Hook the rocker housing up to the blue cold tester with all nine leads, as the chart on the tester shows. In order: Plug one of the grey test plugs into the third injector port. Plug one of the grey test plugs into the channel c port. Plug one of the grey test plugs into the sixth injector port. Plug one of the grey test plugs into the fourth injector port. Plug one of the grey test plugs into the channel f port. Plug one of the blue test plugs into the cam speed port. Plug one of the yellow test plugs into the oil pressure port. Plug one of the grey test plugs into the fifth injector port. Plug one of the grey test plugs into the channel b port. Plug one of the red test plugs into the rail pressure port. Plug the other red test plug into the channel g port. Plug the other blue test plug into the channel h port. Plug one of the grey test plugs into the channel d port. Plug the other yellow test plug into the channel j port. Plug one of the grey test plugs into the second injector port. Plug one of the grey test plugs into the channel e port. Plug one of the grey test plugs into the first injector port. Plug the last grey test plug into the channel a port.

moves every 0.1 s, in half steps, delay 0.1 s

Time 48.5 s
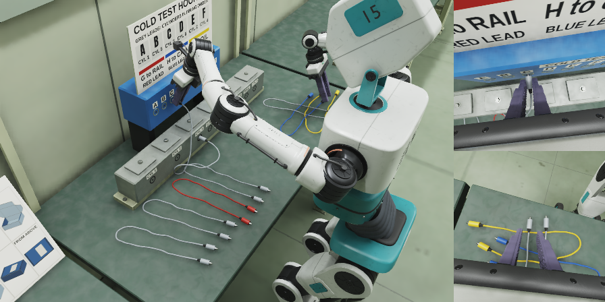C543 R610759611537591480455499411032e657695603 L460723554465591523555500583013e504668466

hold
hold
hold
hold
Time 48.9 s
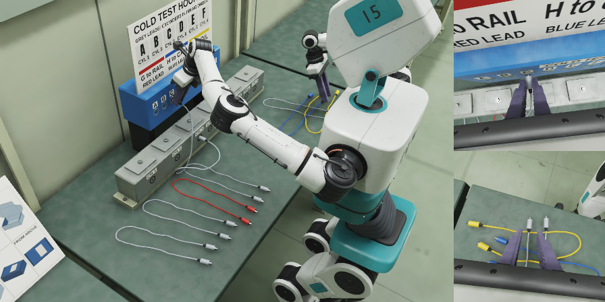C543 R610759611537591480455499411032e657695603 L460723554465591523555501583013e504668466

hold
hold
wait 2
L491500505
hold
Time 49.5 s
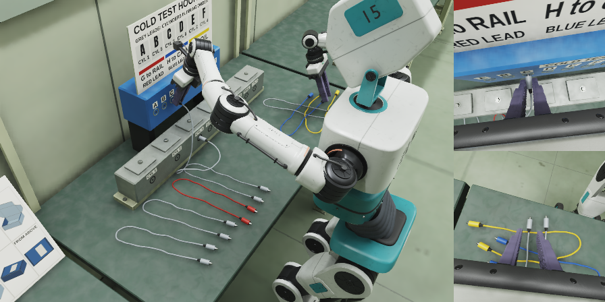C543 R610759611537591480455499411032e657695603 L460723554465591523555501583013e504668466

L491502507
hold
hold
L492500503499500497500
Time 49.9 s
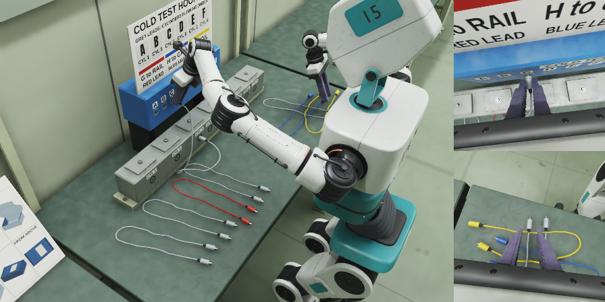C543 R610759611537591480455499411032e657695603 L460723554465591523555501583013e504668467

L496500500496500494500
L495500502498500495500
hold
L494500504
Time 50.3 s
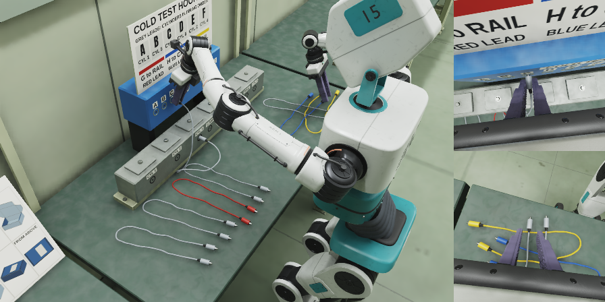C543 R610759611537591480455499411032e657695603 L460723554469593521555500583013e506668470

L491502505
L491502507
L489502506501500503500
hold
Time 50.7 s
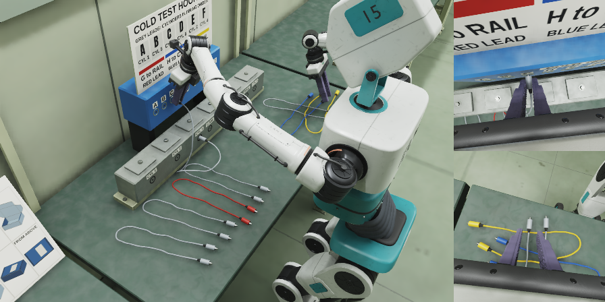C543 R610759611537591480455499411032e657695603 L460723554469593520555500583013e507669471

L489502506
hold
hold
L491500505
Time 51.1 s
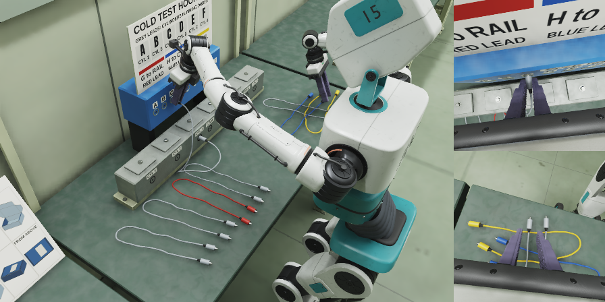C543 R610759611537591480455499411032e657695603 L459723555469593520555500583013e507669471

L491500507
L489500506
L489500506
L488500508
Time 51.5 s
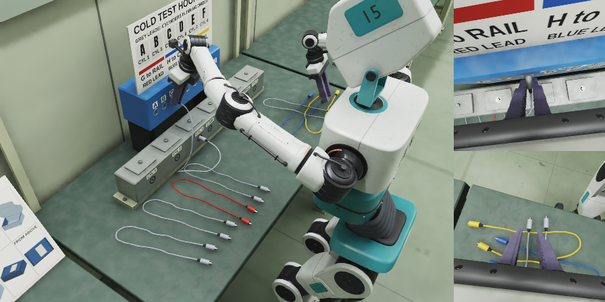C543 R610759611537591480455499411032e657695603 L459723555470593520556500583013e507669472

hold
hold
L485502509
hold
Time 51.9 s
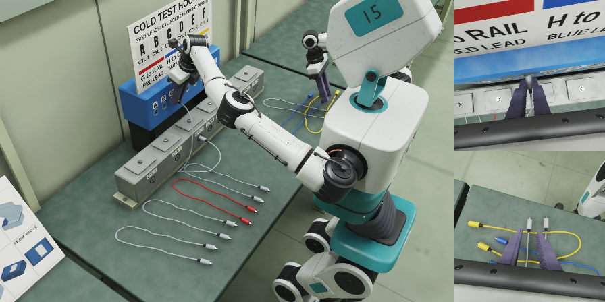C543 R610759611537591480455499411032e657695603 L459723555470593519555501583013e508669473

L483500510
hold
hold
hold
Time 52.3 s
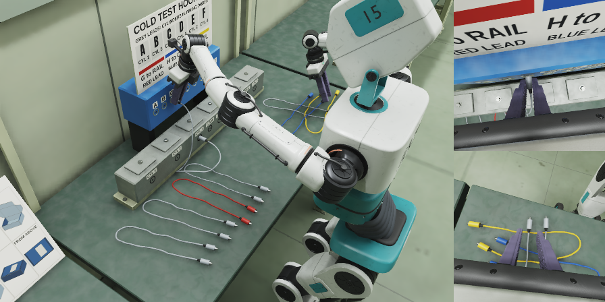C543 R610759611537591480455499411032e657695603 L459723555470594519556501583013e509670474

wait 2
L488502508
L493502506
L497502501
L503500499
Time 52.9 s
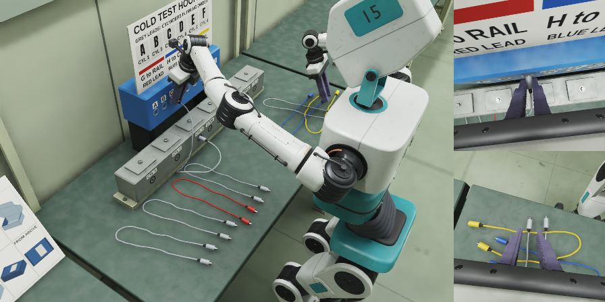C543 R610759611537591480455499411032e657695603 L459723555469593520555501583013e508669473

L505500498
hold
L508500497
hold
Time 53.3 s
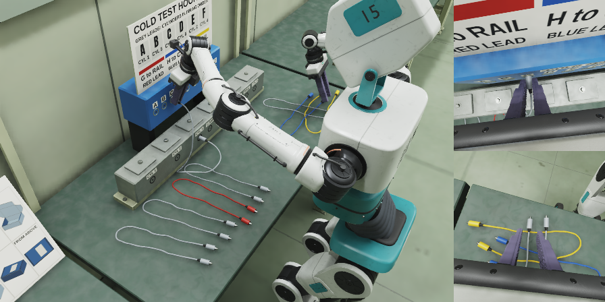C543 R610759611538590480455499411032e656695603 L459723555468592521555500583013e506668470

hold
L508500497499500497514
hold
hold
hold
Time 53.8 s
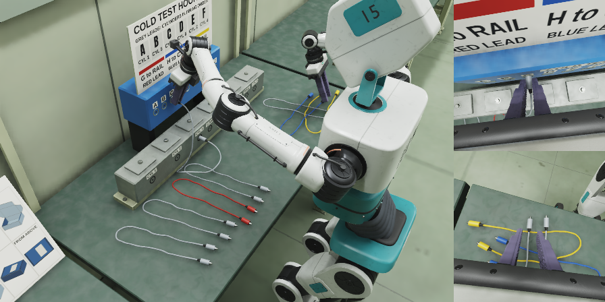C543 R610759611538590480455499411032e657695603 L459723555468592522555500583013e506668469

hold
hold
hold
L500500500
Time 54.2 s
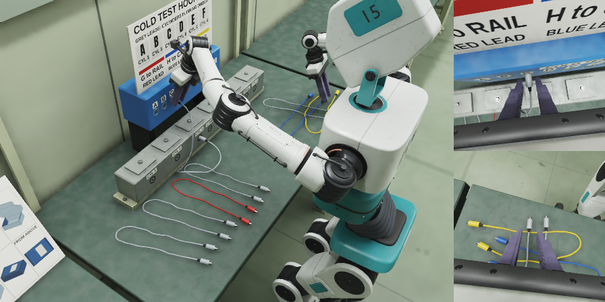C543 R610759611537590480455499411032e657695603 L460723554468593521555500583027e506668469

hold
L500498500
L507478494
L514456486
L525444469500492500500
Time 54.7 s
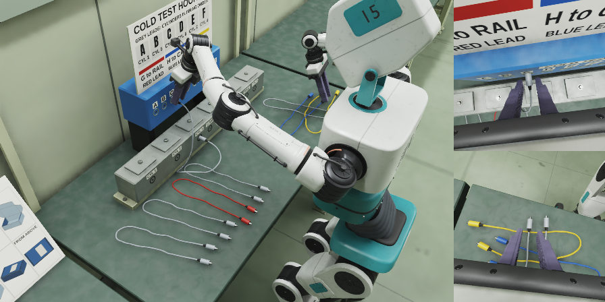C543 R610759611537590480455499411032e657695603 L461720554468593521555500583027e506667469

L532444453500482500500
L530466441498472499500
L527492433498466499500e492468451
L525506433498464499500
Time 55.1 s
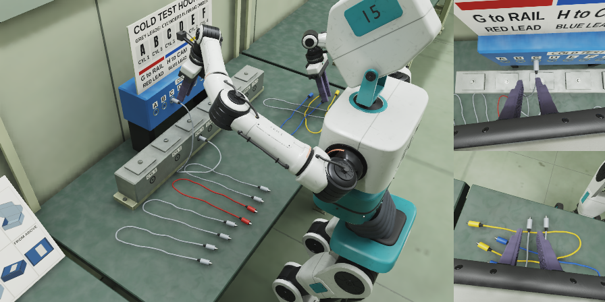C543 R610759611537590480455499411032e657695603 L467711543465592516542500591027e504659460

L527508433499464497500
L528508436499464497500
L526510435498464499500
L526510435498464499500
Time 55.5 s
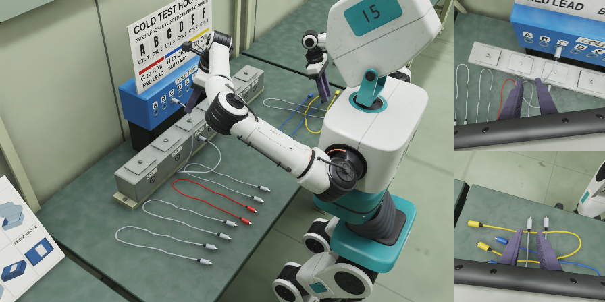C543 R610759611537590480455499411032e657695603 L473712529462592506515500599027e502654450

L526510435499464497500
L524510434499464497500
L522508435500464500500
L517508442500464500500
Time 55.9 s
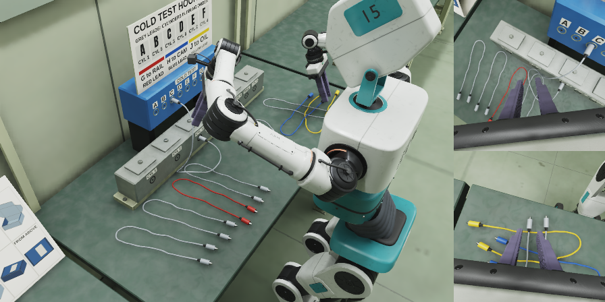C543 R610759611537590480455499411032e657695603 L479714512462592494485500599027e501652440

L513510447498464499500
L508510454499464497500
L503510456499464497500
L502510458498464499500e502494490
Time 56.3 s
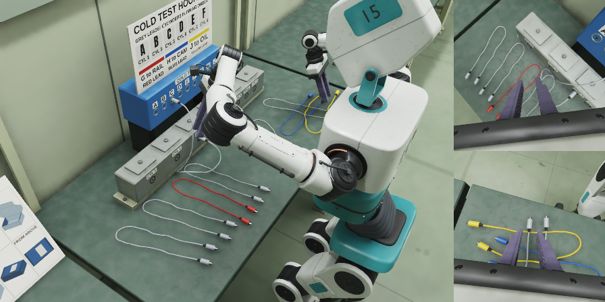C543 R610759611537590480455499411032e657695603 L480716503465593486461500592027e501652437

L503512460500464500500
L503510460500464500500
L504510458498464499500
L506510459500464500500
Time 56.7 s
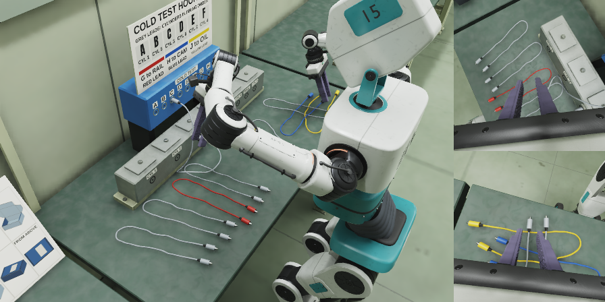C543 R610759611537590480455499411032e657695603 L481719493471593476437500578027e500651434

L508510460500464500500
L506508459500466500500
L506508459500466500500
L506508459498464499500
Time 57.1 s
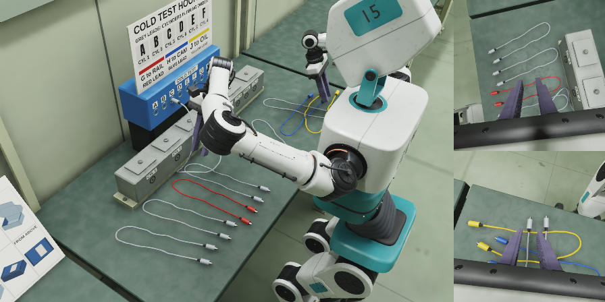C543 R610759611537590480455499411032e657695603 L482721484478593470419500558027e500652430

L508510460498464499500
L506510457500464500500
L505510457500464500500e500502472
L506510459500464500500
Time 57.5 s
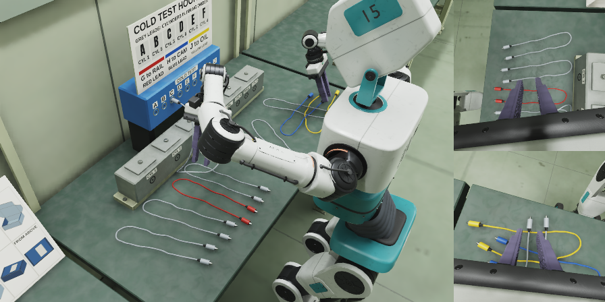C543 R610759611537590480455499411032e657695603 L483723475487593465406500533027e499654425

L507510462500466500500
L507510462500466500500
L505510461498464499500
L504508463498464499500
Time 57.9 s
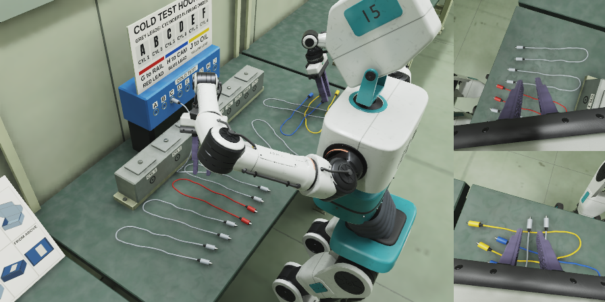C543 R610759611537590480455499411032e657695603 L485725466497593463400500507027e499655418

L506508464500464500500
L508508464500464500500
L506510464500464500500
L506510464500466500500e508506464
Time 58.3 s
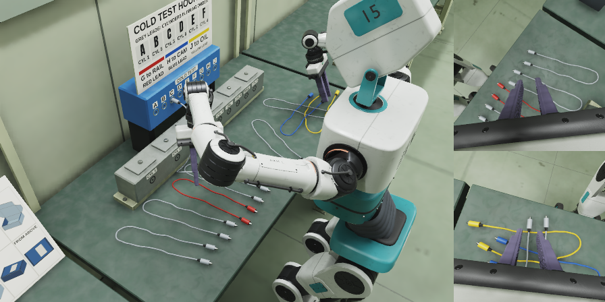C543 R610759611537590480455499411032e657695603 L486727458508593463402500479027e499658411

L508510464500468500500
L505508472500474500500
L501506481500482500500
L499502491
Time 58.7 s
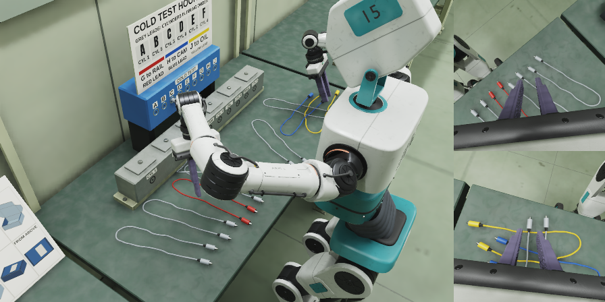C543 R610759611537590480455499411032e657695603 L487729451516593466409500458027e501660403

hold
hold
R508512497500498500490
R516524493
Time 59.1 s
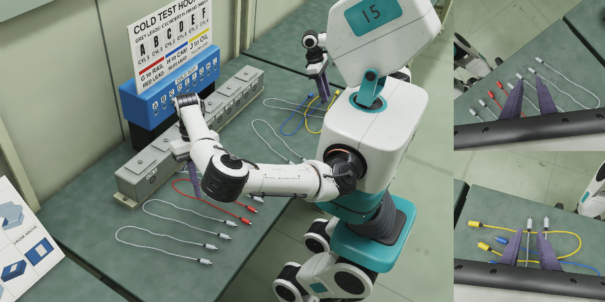C543 R611760611538590480455499411032e657695602 L487729450516593467410500456027e501660402

R519536490500498500500
R520544489500498500500
R520548489500498500500
R522546489500498500500
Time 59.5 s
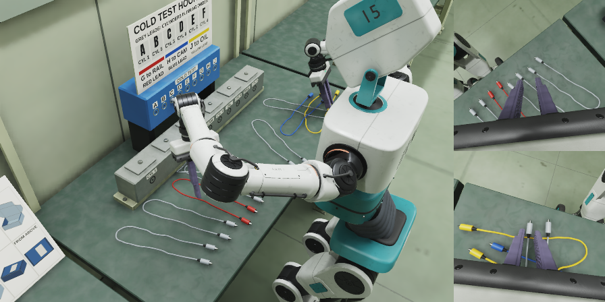C543 R614768609538590481456499410022e660696601 L487729450516593466410500456027e501660402

R516536492
R510524496
R505512498
hold
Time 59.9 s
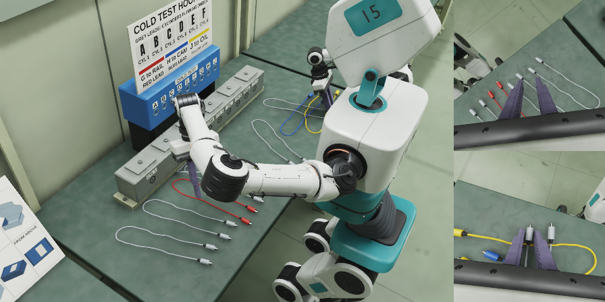C543 R618775607538590481457499410022e662697601 L487729450516593466410500456027e501660402

hold
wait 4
R503500499500500500478
hold
R500500500
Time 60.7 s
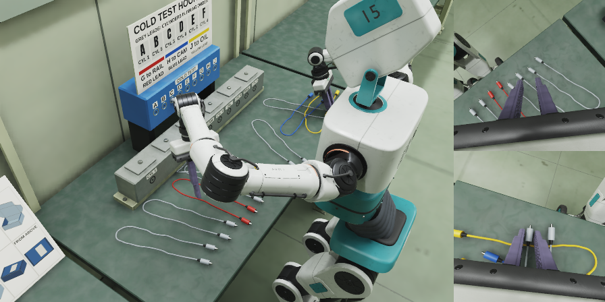C543 R618775607538590481457499410022e663697600 L487729450516593466410500456027e501660402

hold
hold
hold
hold
hold
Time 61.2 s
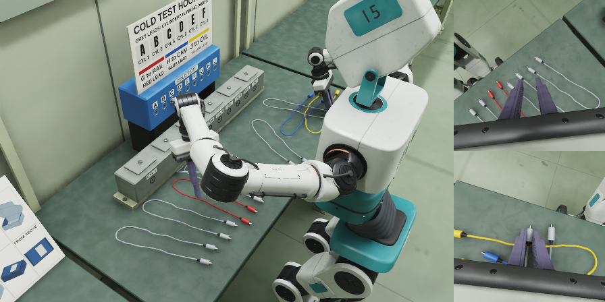C543 R618775607538590481457499410014e663697600 L487729450516593466410500456027e501660402

R500476504500506500500
R502452512500512500500
R504440523500522500500
R503440536500532500500
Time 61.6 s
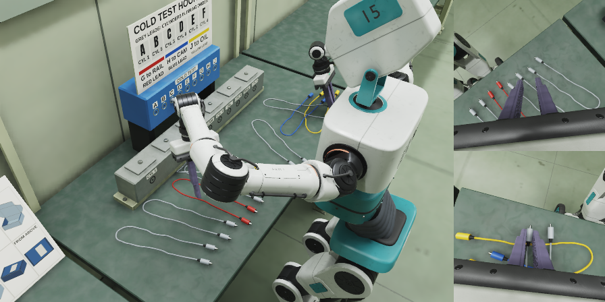C543 R618768609537591479451499413014e664695600 L487729450516593466410500456027e501660402

R502452544500538500500
R500464548500538500500
R500470548501536498500
R500472548501536498500
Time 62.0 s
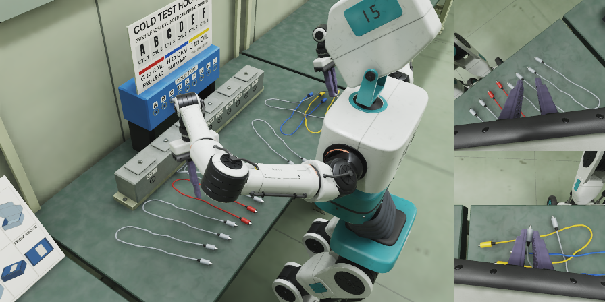C543 R618758619529590469429498430014e663694600 L487729450516593466410500456027e501660402

R500472548500536500500
R500472548502536501500
R498472547503536499500e479482509
R496470548503536499500e474472511
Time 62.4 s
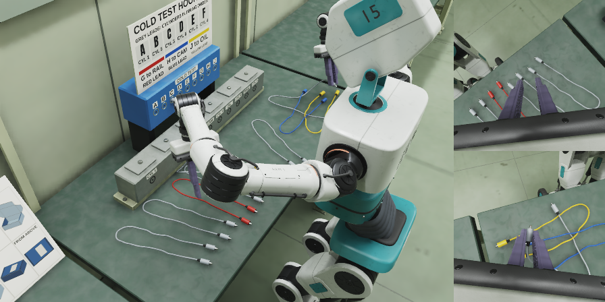C543 R618752629519590462412498453014e659694602 L487729450516593466410500456027e501660402

R496470548502536501500e471474508 Le500500500
R497474544500536500500e469478507 Le501500498
R489480537501536498500e467484506
R481486527503536499500
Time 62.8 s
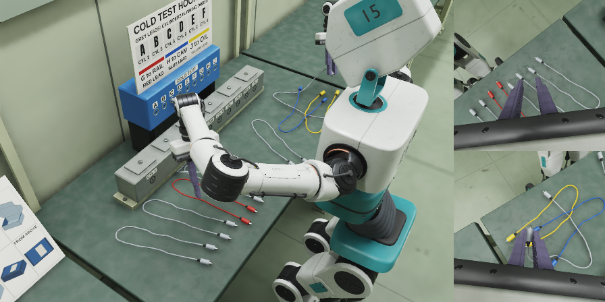C543 R617746639507590457402498479014e653688604 L487729450516593466410500456027e501660402

R475490518503536499500 L500502500
R471492514500536500500
R468492511500536500500
R466492510500536500500
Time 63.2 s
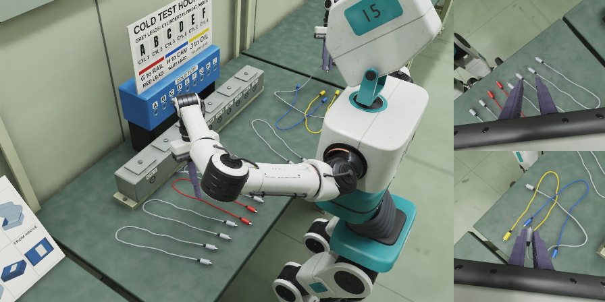C543 R611743643496590457400499507014e647687605 L487729450516593466410500456027e501660402

R465492512502536501500
R465492512502538501500
R468492511500538500500
R467494513500536500500
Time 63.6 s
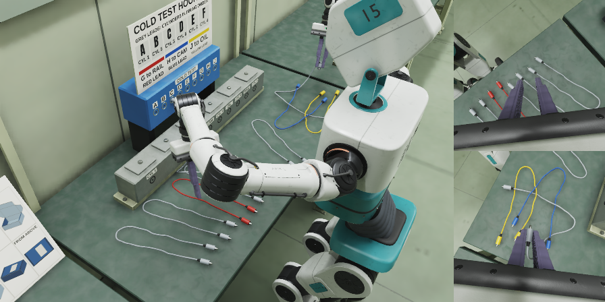C543 R603742646484591461406499535014e646687605 L487729450516593466410500456027e501660402

R467494513499536502500
R468494511499536502500
R468494511500536500500
R466494510500538500500
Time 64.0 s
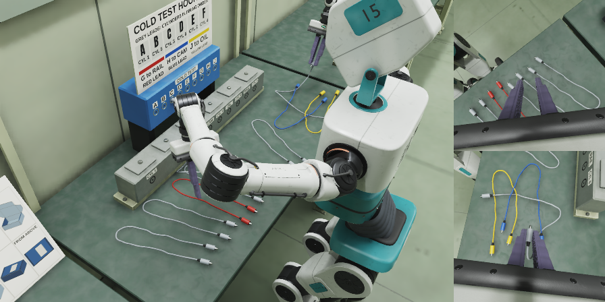C543 R596740648474590466420499560014e647687605 L487729450516593466410500456027e501660402

R465498505500538500500e522496494
R465502497500536500500
R461506484502536501500
R461510473502538501500
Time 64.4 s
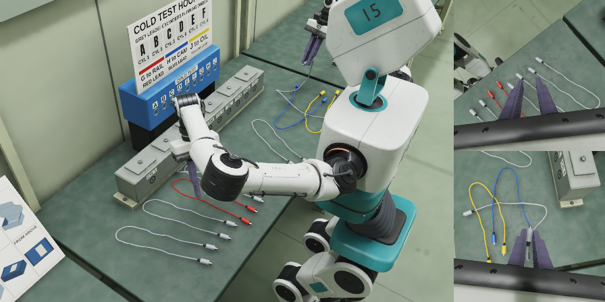C543 R587741648465591477443499582014e654687603 L487729450516593466410500456027e501660402

R462512465499538502500
R463512463497536501500
R462512465497536501500
R463514468499536502500
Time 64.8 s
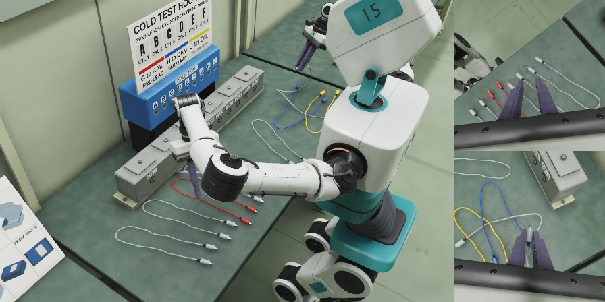C543 R580743641460591486465499594014e661688601 L487729450516593466410500456027e501660402

R463514468499536502500
R465514469500538500500
R463514468500538500500
R463514468500536500500
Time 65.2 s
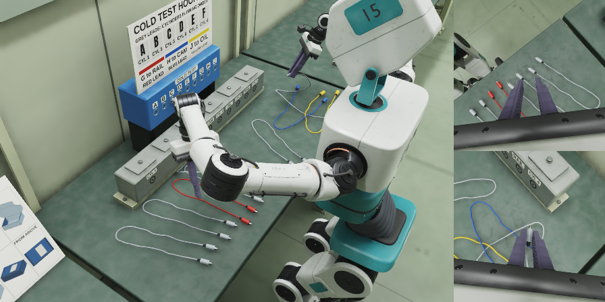C543 R571746635458591498493498600014e666689600 L487729450516593466410500456027e501660402

R463514468497536501500
R462516465497536501500
R461518467500536500500
R458518470500538500500
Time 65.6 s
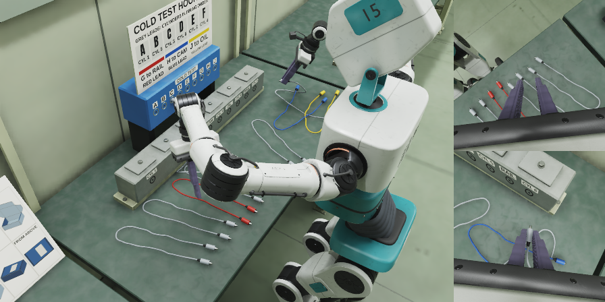C543 R563750627458590510520499598014e664689600 L487729450516593466410500456027e501660402

R452524474498538499500e455500516
R445530482500536500500e439500518
R433532495500534500500
R429532504499530502500
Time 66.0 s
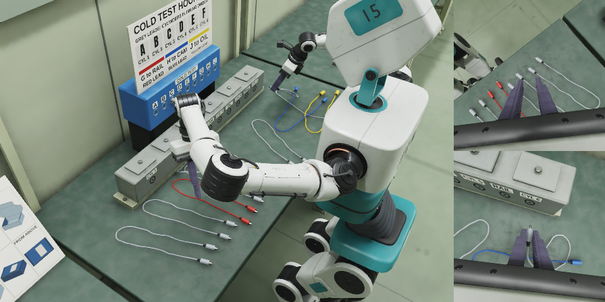C543 R552755623463591521546499589014e654690603 L487729450516593466410500456027e501660402

R444524512499518502500
R464514515
R482506512
R494502504
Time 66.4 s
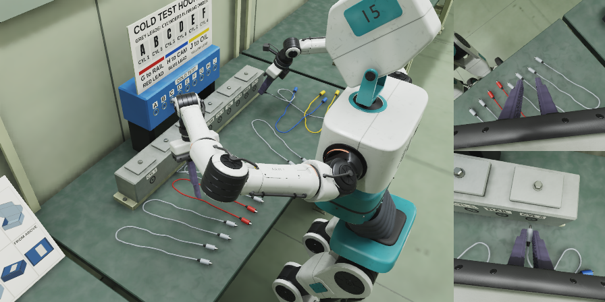C543 R541760625465591524556499583014e639692605 L487729450516593466410500456027e501660402

hold
hold
R494500504503502503500
R489498506506502507500
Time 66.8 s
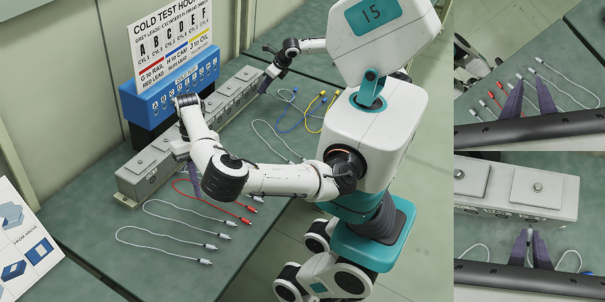C543 R541760626465590525556499583014e639692605 L487729450516593466410500456027e501660402

R490498504504500506500
R493500506
R493500506
R495500502
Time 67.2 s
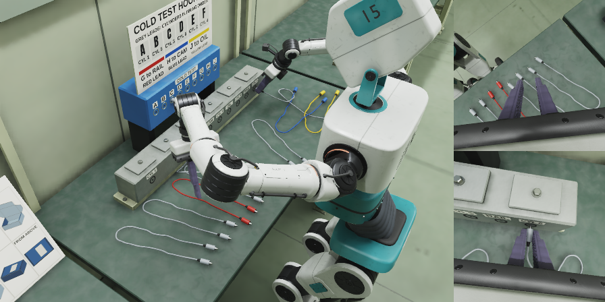C543 R539760627462588527557499582014e639693605 L487729450516593466410500456027e501660402

R494500504 L500500500
R494500504
R494500504
R491500505
